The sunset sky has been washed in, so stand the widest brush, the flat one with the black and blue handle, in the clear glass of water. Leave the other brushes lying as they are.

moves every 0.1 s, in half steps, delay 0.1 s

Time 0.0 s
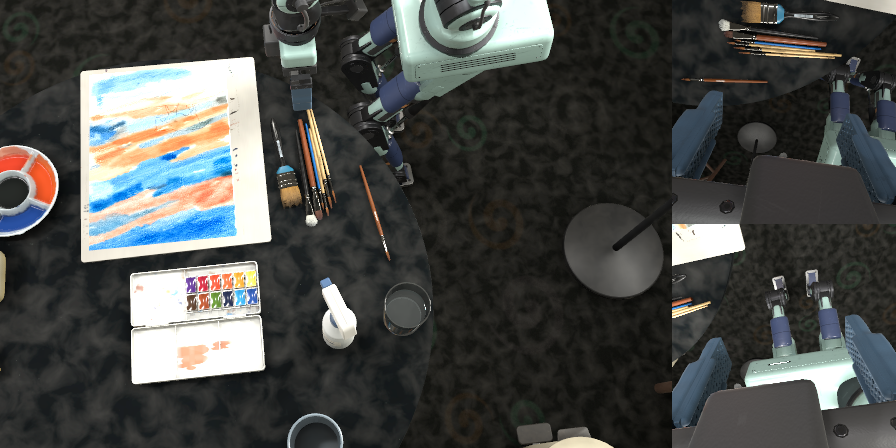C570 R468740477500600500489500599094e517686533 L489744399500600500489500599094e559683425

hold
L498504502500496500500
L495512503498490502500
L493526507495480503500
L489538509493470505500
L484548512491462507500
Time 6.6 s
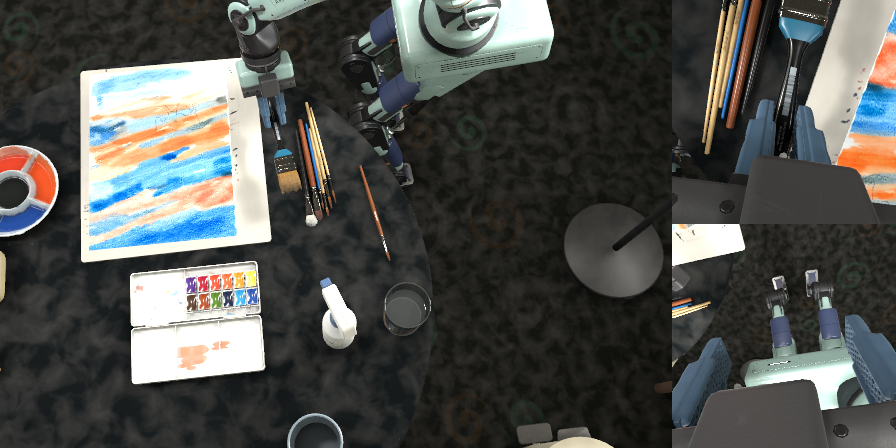C570 R468740477500600500489500599094e517686533 L475799408509592461404498473018e523696419

L519416436523472523500
L524414427525470526500
L530418417527468526500
L530420411527468526500
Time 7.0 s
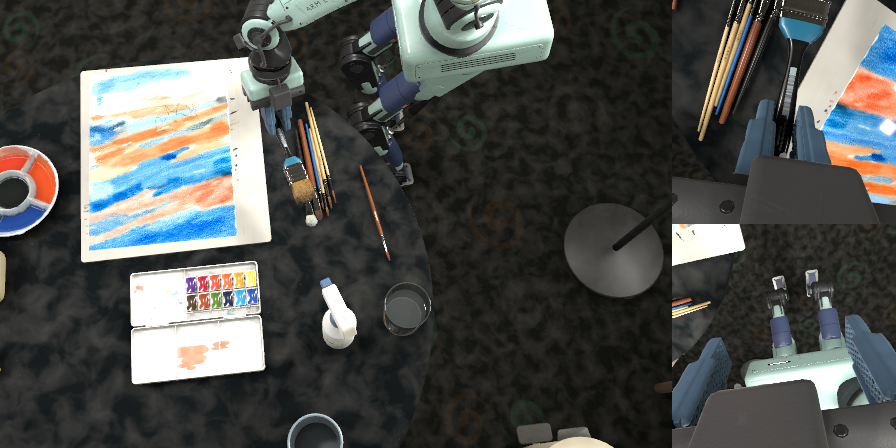C570 R468740477500600500489500599094e517686533 L478785398501597475410490457018e539689419

L535426408527468526500
L537432406525470526500
L544438403525470526500
L546440399525470526500
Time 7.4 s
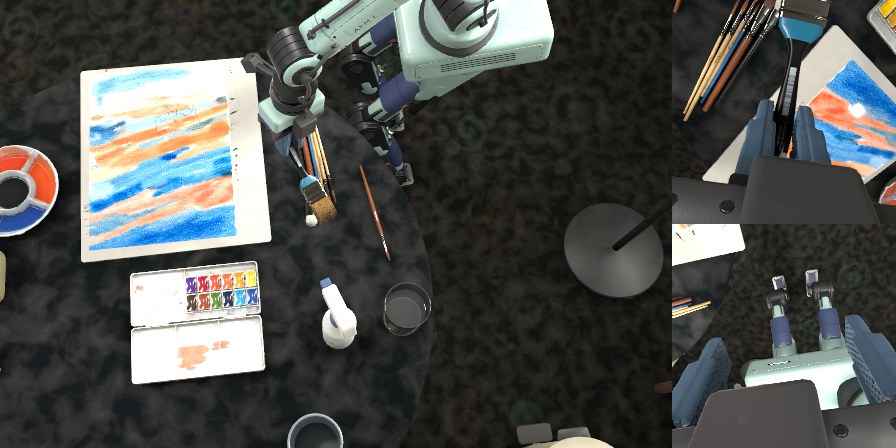C570 R468740477500600500489500599094e517686533 L484772382489599490422485439018e550685421

L551444396525468526500
L555448396525468526500
L559454397525468526500
L563458396524470528500
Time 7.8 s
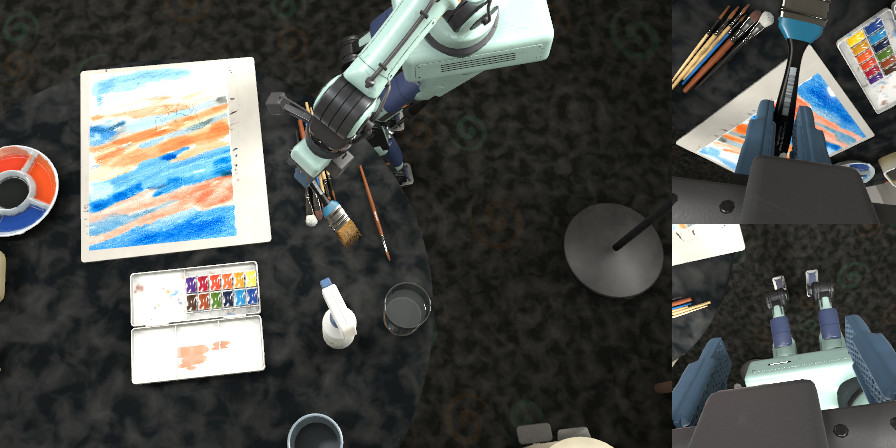C570 R468740477500600500489500599094e517686534 L493762364475597502438485423018e553686420

L567464394527470526500
L569470392527470526500
L572478391525468526500
L572486391525468526500
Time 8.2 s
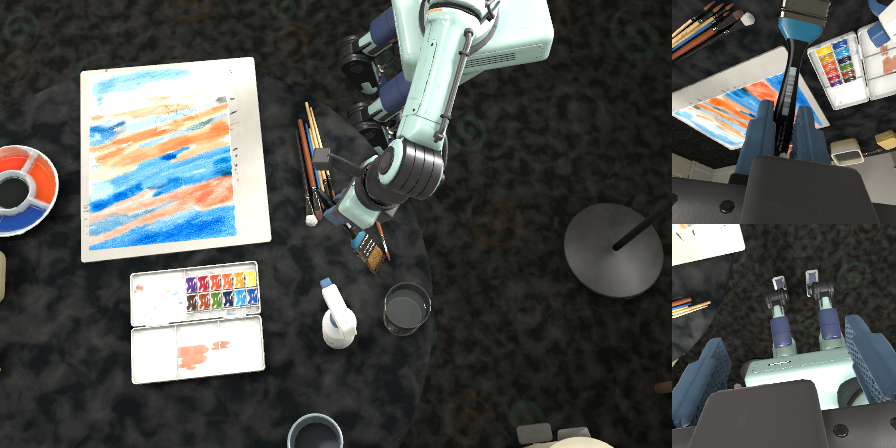C570 R468740477500600500489500599094e517686534 L505756346459591511455490411018e547690413

L568498398523470525500
L559510411521474523500
L543518435516480518500
L528520459513486512500
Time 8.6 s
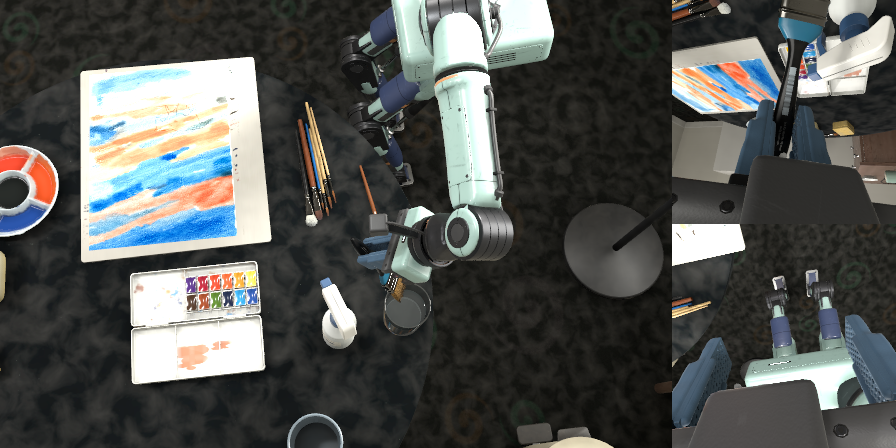C570 R468740477500600500489500599094e517686534 L516756329444582514471497404018e544703397

L513512482507492507500
L503506492
hold
L500502500
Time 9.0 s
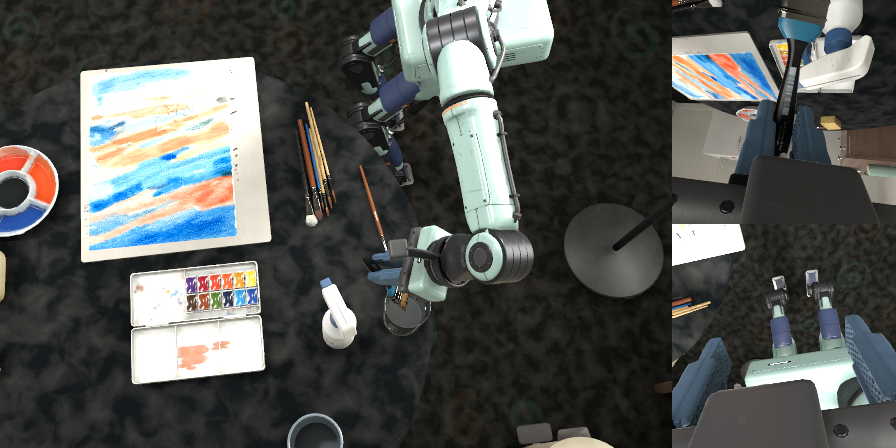C570 R468740477500600500489500599094e517686534 L519758325440579515476500403018e545709390

hold
hold
L502512498
L502526498
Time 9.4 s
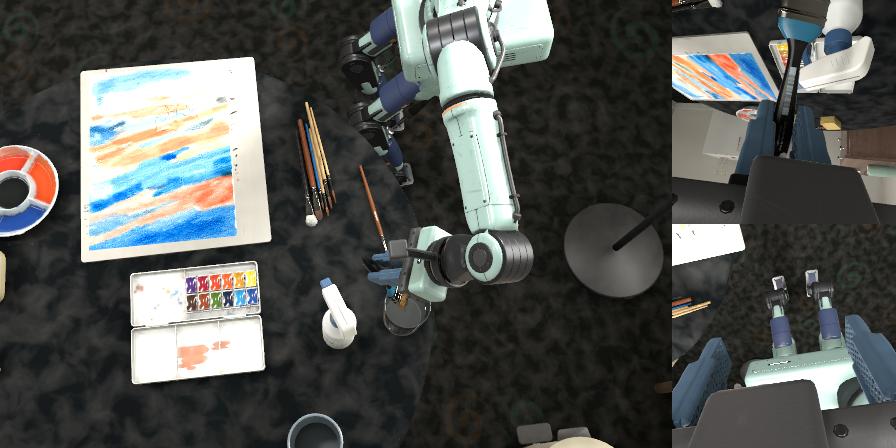C570 R468740477500600500489500599094e517686533 L519758325440579515476500403018e545709390

L506552497
L510572499
L514590498
L515594496
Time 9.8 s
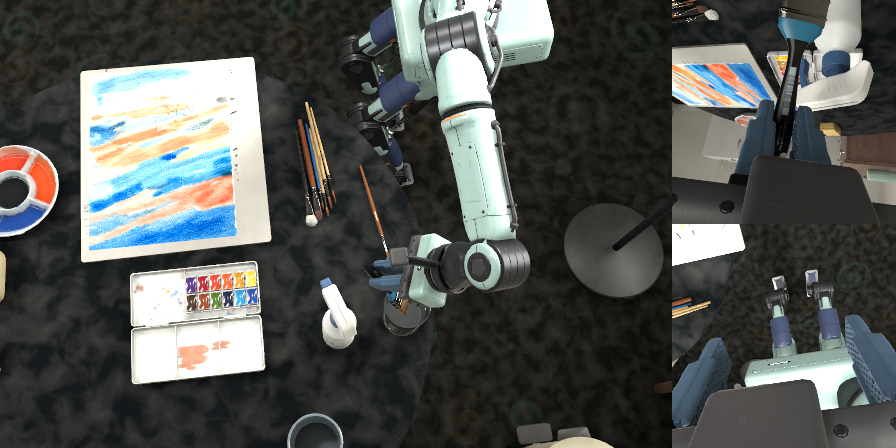C570 R468740477500600500489500599094e517686533 L520767325440579515476500403018e545710389

L515586496
L513574496
L510554497
L506540497
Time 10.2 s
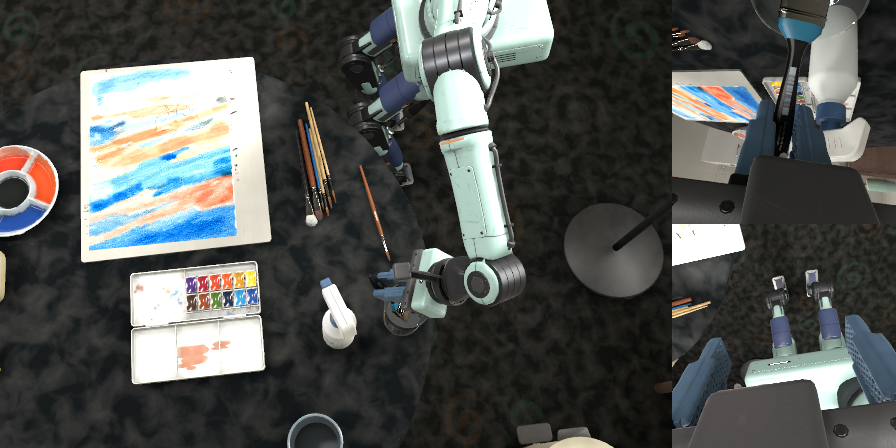C570 R468740477500600500489500599094e517686533 L522781324440579515476500403018e544714386

L504526499
L504518499
hold
hold
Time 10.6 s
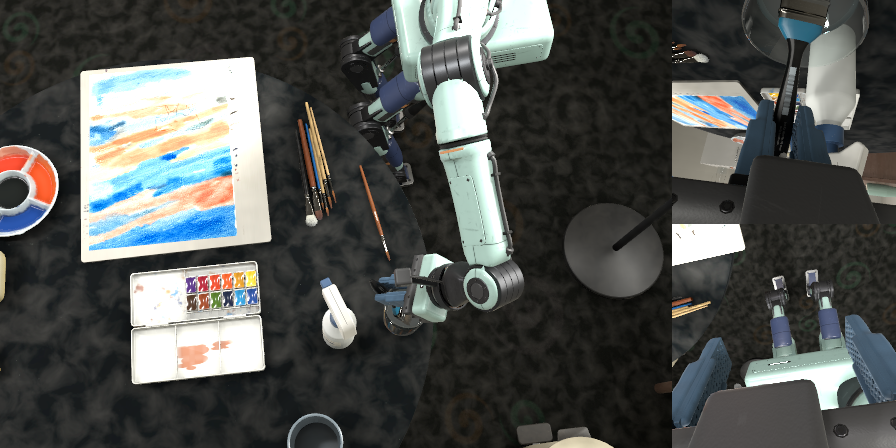C570 R468740477500600500489500599094e517686533 L523786324440579515476500403018e544717385

hold
L500500500500500500526
hold
hold
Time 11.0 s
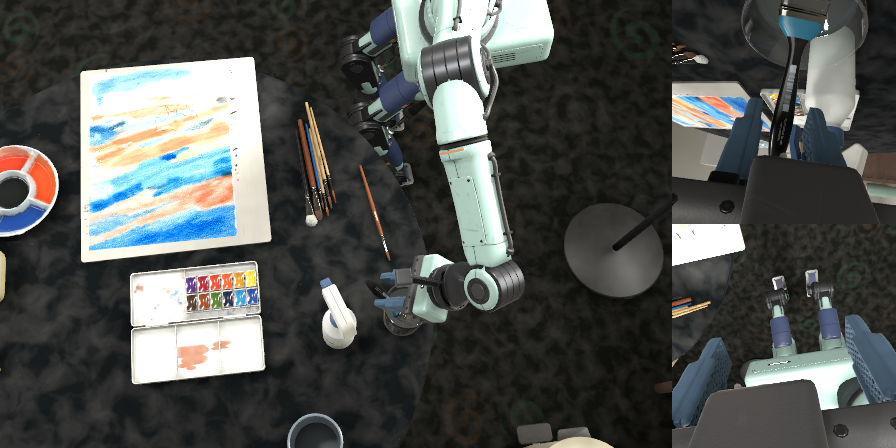C570 R468740477500600500489500599094e517686533 L523786323440579515476500403044e544717385

hold
L502498500
L508488499
L519472497
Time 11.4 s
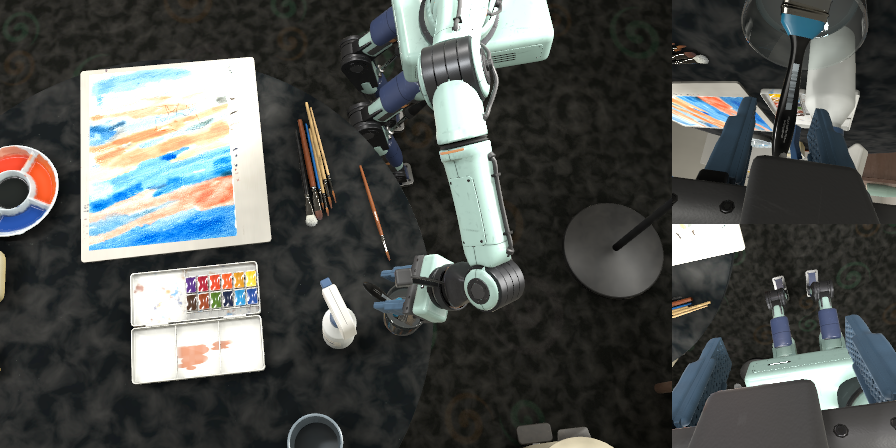C570 R468740477500600500489500599094e517686533 L523786324440579515476500403044e544717385

L531446492
L538424489500500500540
L538406489500500500540
L531402492500500500540
